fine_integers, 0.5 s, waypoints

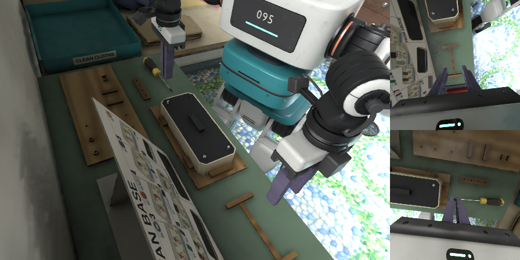R 297 -200 96, -1 -1 -100, -33 -94 1, 8. L 443 281 154, 0 0 -100, -94 33 0, 45. Base. Camera 765 289 583, -54 -40 -74, -67 74 9
29664,-20023,9599,30834,-5265,-63,810,44308,28103,15404,-18176,25592,28,4535,0,0,0

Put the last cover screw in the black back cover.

28370,-11440,8576,30932,-5285,-105,10,44300,28107,15418,-18180,25598,7,4535,0,1,0
